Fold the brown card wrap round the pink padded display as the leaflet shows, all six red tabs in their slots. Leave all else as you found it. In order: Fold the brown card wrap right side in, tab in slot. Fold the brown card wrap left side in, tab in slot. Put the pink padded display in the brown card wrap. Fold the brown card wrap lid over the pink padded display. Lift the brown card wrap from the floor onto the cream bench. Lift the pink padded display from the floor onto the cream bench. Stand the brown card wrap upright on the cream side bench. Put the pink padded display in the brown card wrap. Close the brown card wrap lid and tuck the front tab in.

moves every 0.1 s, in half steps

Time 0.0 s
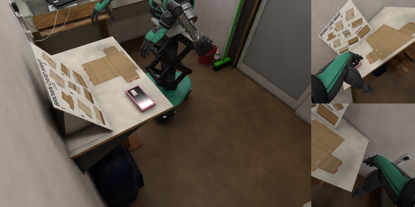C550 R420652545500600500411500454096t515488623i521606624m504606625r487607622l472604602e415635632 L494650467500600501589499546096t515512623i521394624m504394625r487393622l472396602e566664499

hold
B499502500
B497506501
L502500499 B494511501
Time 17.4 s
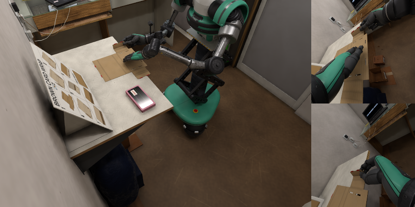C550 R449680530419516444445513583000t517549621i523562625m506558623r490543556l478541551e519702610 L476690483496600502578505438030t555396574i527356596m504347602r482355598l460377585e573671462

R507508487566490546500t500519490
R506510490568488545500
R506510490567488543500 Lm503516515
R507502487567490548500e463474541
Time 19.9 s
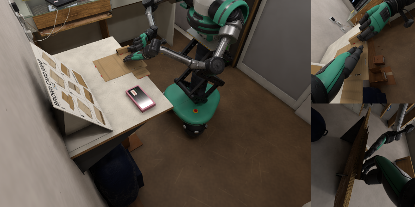C550 R457680517406514468528475407000t515546623i523562625m506559624r490543556l478541551e488667639 L476690483496600502578505438030t555396574i527356596m504346602r482355598l460377585e573671462

R519496501t500499500i500502500m500502500 Lm502514513
R523492513t501499499i500502500m500503500
R522490527t501498499i500502499m500503500
R508490536484498491500t500487501i500505500m500507501r500499502l501498502 L503516501494500489500
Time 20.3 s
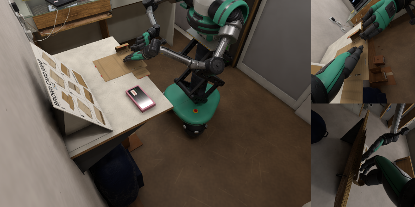C550 R461679519407515468528475407003t516545622i523564625m506562624r490543556l478541551e488667641 L476690483495600503578505438030t555396574i527356596m505347602r482355598l460377585e573671462

R490490540455492472500t499486502i501504500m500505501r500498506l501498505
R475492541437488459500t499488502i500501501m500502501r500499505l501498505e532498555
R467492541429486454500i500498501r500499503e528496546
R465492537424488453500t500497500i500497500r500500502l500500502
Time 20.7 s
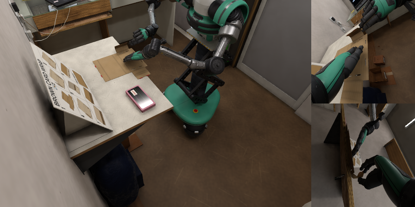C550 R459677528414522454523436427021t515530624i523567626m506566625r490541561l479539556e494666652 L476690483495600502578505438030t555396574i527356596m505347602r482355598l460377585e573671462

R464494531419494448500t500498500r500500502l500500502 Lm501513512
R470494521433498457500r500500502
R484498509463500479500r500500502l500500502
Rr500500502
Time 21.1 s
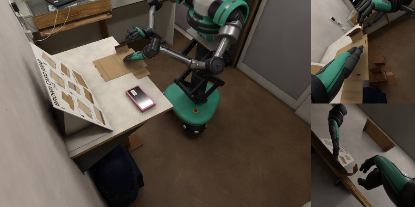C550 R454676532422521441503407463022t515529624i524565625m506566625r490541564l479539558e497670653 L476690483495600502578505438030t555396574i527356596m504347602r482355598l460377585e573671462

Rr500500502
hold
Rr500499501
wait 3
R497502499
hold
hold
R497500499 Lm501513512
hold
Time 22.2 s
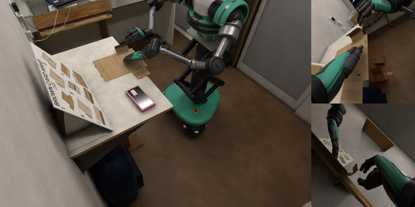C550 R454676532421520441504407463022t515529624i524565625m506566625r490540566l478539559e498670652 L476690483495600502578505438030t555396574i527356596m504347602r482355598l460377585e573671462

R495500498499500498500
R485496492494502494500 Lm502512512
R474492487489502492500
R474494478490502494500
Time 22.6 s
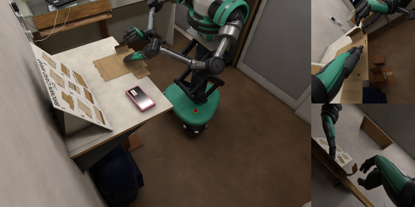C550 R450675530422520441500405468022t515528624i524565625m506566625r490540566l478539559e497672650 L477690483496600502578505438030t555396574i527356596m504346602r482355598l460377585e573671462

R482498471497502499500
R501496461509500504500
R520492453516500509500e487508468
R527492453521500514500 Lm501513513
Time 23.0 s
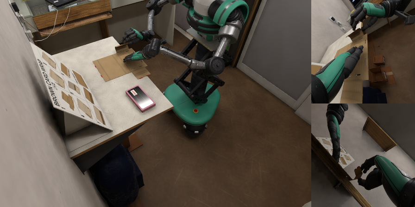C550 R452673522420520443504408462022t514528624i524565625m506566625r490540566l478539559e495675644 L476690483496600502578505438030t555396574i527356596m505346602r482355598l460377585e573671462

R523498463525500516500
R514502476534500520500
R507506487541498525500t503500500
R503510494548498531500
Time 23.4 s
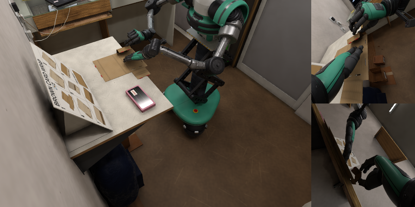C550 R454674518417522449517422439022t513528624i524565625m506566625r490540566l478539559e493673642 L476690483496600502578505438030t555396574i527356596m504346602r482355598l460377585e573671462

R502512495552500533500e480462509 Lm501513512
R503512494555500534500
R502512495551500531500t503500500
R500508496533498519500t503500500
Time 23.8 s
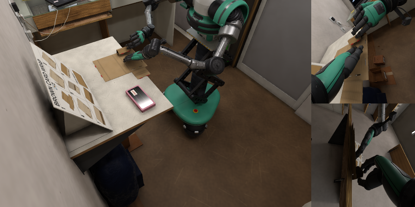C550 R455676517412520456530452418023t515528624i524566625m506566625r490540566l478539559e489666643 L476690483496600502578505438030t555396574i527356596m504347602r482355598l460377585e573671462

R499504498513498507500t502500500
R497502499503500501500t502500501
Rt500503500i500499500m500499500
Rt499504499r500501498l501501498
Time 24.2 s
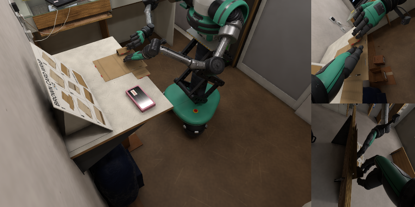C550 R455676517412520457532458415023t516528625i524566625m506565625r490540566l478539559e488665643 L476690483496600502578505438030t555396574i527356596m504347602r482355598l460377585e573671462

R499502498503500501500t499505499i500498500m500498500r500500497
R499506498517500511500r500500497l500500497
R499512498533500523500t500502500r500500497l500500498
R499512498538500525500r500501499l500500499
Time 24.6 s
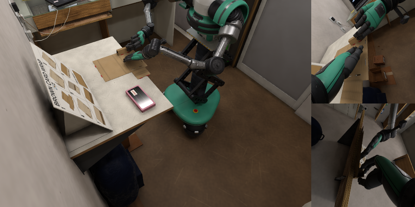C550 R455677517410517460535475410020t514530624i524565626m506564625r490540562l479540556e487662642 L476690483496600502578505438030t555396574i527356596m504347602r482355598l460377585e573671462

R499512498537500521500t501500500m500501500l500500501
R497514499530500518500r500500501
R497512499526500513500t501500500r500500501 Lm502513512
R497510499515500508500i500498499r500500501l500500501
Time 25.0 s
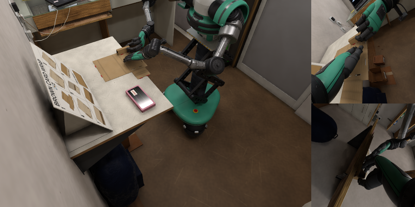C550 R455678517408514463537498407023t514528625i523567626m506565625r490541563l478540557e484657640 L477690483496600502578505438030t555396574i527356596m504347602r482355598l460377585e573671462

Rr500500501
Rr500500501l501500501 Lm502513513
hold
Rt502503499i500496499r500500501
R495506503t502508498i500493499m500497499
R493506504t503514496i499490498m500494498r500500497l500500498
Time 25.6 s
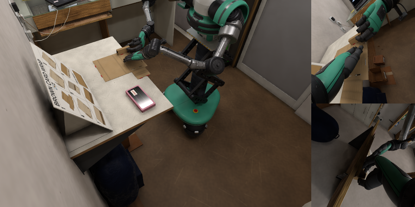C550 R455679517408514463537499407022t514528624i523567625m506564625r490541565l479539558e484657640 L477690483496600502578505438030t555396574i527356596m504346602r482355598l460377585e573671462

Rt503519494i499487497m500492497e498492501
Rl500500498
Rt503515495r500500497l500501498
Rt504513496i500497499l501501498
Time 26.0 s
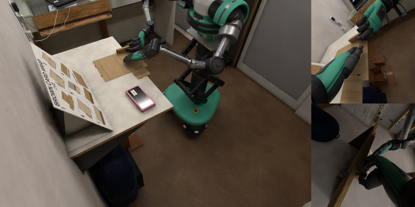C550 R454679517408514463537499407013t514532623i523559624m506561624r490541561l479540555e483656640 L476690483496600502578505438030t555396574i527356596m504347602r482355598l460377585e573671462

Rt504511497i500499499r500500497l501501498
Rt504510498m500496499r500501497l500501498
R499502498t503507498i500499500m500497499r500500498
R500500500t501502499i500499500m500499499r500500501l500500501
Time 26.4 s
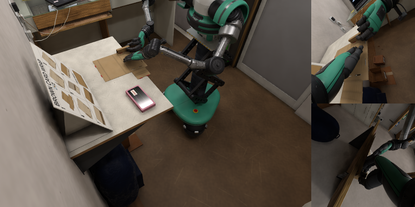C550 R455679518408514463537499407014t514532624i523560624m506562624r491541558l479541553e483656640 L476690483496600502578505438030t555396574i527356596m504347602r482355598l460377585e573671462

R502498499t500500499i500500501m500501500
R509494504t500499500i500501500m500501500
R520490512500500500500t500499500i500502500m500502500 L502512499
R531486520t500498500i500503500m500503500 L501496502
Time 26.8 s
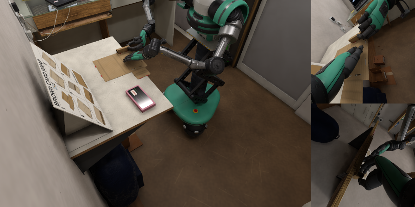C550 R458678519408514463537499407018t514529623i523562624m506564624r491541559l479541554e484655641 L476689483496600502578505438030t555396574i527356596m505347602r482355598l460377585e573671462

R536484524495500498500t500497500i500504500m500503500 L497476504
R526482518472494490500i500505500m500503500r500500502l500499501 L497458504
R513484511448488483500t501497501i500505501m500503501r500499503 L499446503m500510508
R507486508436484478500m500503501r500498503l500500502e532542530 L504444500m499498498
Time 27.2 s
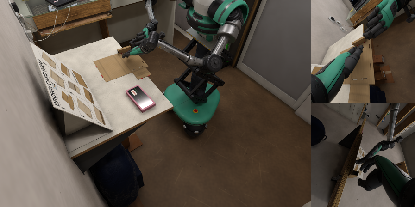C550 R462674522411511455541473413027t514526624i523568625m506568624r491540562l479540555e488658648 L476680483499600500578501438023t555396574i527356596m506361615r482355598l460377585e569667462

R507488508433484477500t501498501i500502501r500499503l500500502e527542517 L509448495499498498500m499489489
R506488506433484477500i500501500e522542502 L521460484499484498500m499488488
R506488503431484478500l500500502e516542487 L533470473500470500500m499492492
R508488502431484478500r499500502 L542478468500464500500
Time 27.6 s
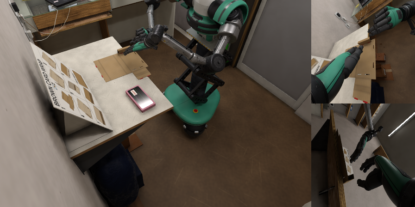C550 R464671523418500442542431441029t515524625i523569625m506569625r491540564l478540557e492666649 L481673479500600500586500449029t555396574i527356596m505348603r482355598l460377585e572664459

R510488501434484479500l500500502 L541480471500464500500m500498499
R505494502458488486500m500501500r500501501 L524488482500476500500
Rr500501501l500499501 L508496493
R498500501 Lm500500499
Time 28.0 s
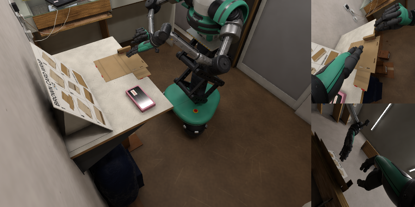C550 R465669523422491438539416463030t515524625i523569625m506570625r490540566l478540559e493672645 L485670476499600500592500462030t555396574i527356596m505346602r482355598l460377585e578665456

Lm500499498
Lm500500499
R502500499498500501500
Lt503502501i500502502m500501501
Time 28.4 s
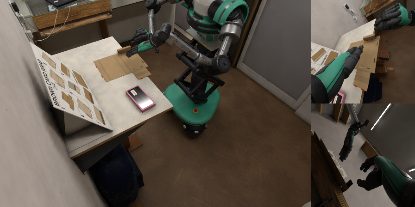C550 R465669523422490438539416464030t515524625i523569625m506570625r490540566l478539559e493672645 L485670476500600500592500462030t556396574i527357597m505347601r482355598l460377585e578665456

Lt519518511i499509510m500507507r500509508l500502502
Lt521547530i498518517m501519516r502546523l502518514
Lt500575544i497532523m502531519r505589505l511561515
Lt457589539i498525516m502535516r507589465l518579484
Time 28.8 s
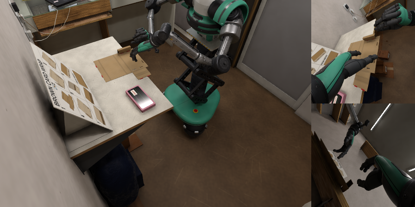C550 R465669523422490438539416464030t515524625i523569625m506570625r490540566l478539559e493672644 L485671476500600500592500462062t571454612i525382618m506372620r486428615l467421604e578665456

Lt446570521m501524509r506554450l514558462
Lt456540504i500508504m500515503l511521462
Lt478518497l505502483
Lt490508498r500500494l501500495
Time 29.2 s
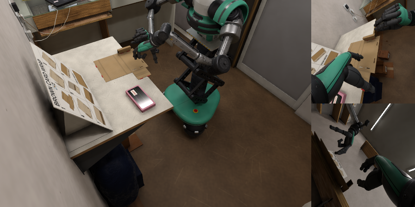C550 R465669523422490438539416464030t515524625i523569625m506570625r490540566l478539559e493672644 L485671476500600500592500462096t518510624i524393624m506393625r490460570l479461561e578665456

Ll500500498
R497496495508500489500t500507500i500495500m500495500 L501498502512486505500t498492501i500506501m500506500
R494492485519500472500t500511500i500489500m500489500 L502496504530460513500t499487501i500511501m500512500l500500499
R494490476527498458500t500506500m500489500 L504496503545440519500t500486501i500512500m500512500
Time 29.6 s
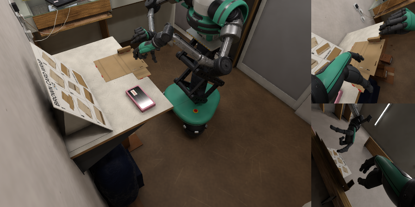C550 R464669521422506438528414457015t515532625i523562626m507562625r490540566l478539559e493671645 L485670477493599513598510480086t515504624i524403626m506402625r490460566l478461560e581667456

R495488473529496452500t500506500i500494500m500495500e486476503 L504496500551434522500i500512500m500512500
R496488472529496452500t500502499i500499500l501500500e477468495 L505496497551434522500i500512500m500512500
R495488473529496452500t501509498i500497499m500498499r500500499l501500499 L506498494549434523500i500513500m500512500
R494488472531496452500t500502500i500499500m500499500r500500499l501500500 L506498494549432523500t499498498i500512500m500512500
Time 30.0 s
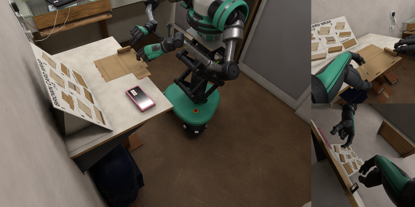C550 R463668515432544441500420440005t515538624i523557625m506559625r490540566l479539559e489665644 L485669477465586537592523533063t515496625i524419625m506417625r490460566l478461560e594677459

R494490472531494452500t501505499i500497499m500497499l500500499 L510498493551432522500t499492499i500510500m500512500
R494492472531494452500t500497501i500501501m500500501r500500501l500500501 L513498491551434522500t500489500i500505500m500505500
R491492471531496452500i500501500 L514502488551434522500t500488500i500503500m500505500
R489492472531496452500 L516504487551432522500t500498500m500502500
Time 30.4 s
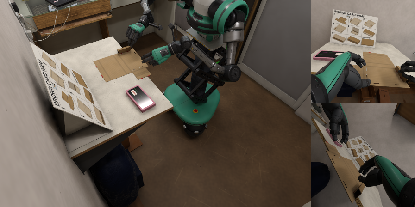C550 R461668509454575452478438425006t515537624i523557625m507558625r490540566l479539560e482654637 L486668475434563540561514578043t515484624i524426625m506426625r490460566l478461560e602689469

R489494472531496452500e471434452 L518506488550432521500t501490499i499507499m500508499r500500498l500500498
R489494472531498452500 L523508488550432521500t500497500i500501500m500501500r500500499l501500500
R488492470531498452500 L526508488551432522500t500496500i500499500m500499500r500500501
R488494470530496450500 L527512490551432522500r500500501l500500501e474546603
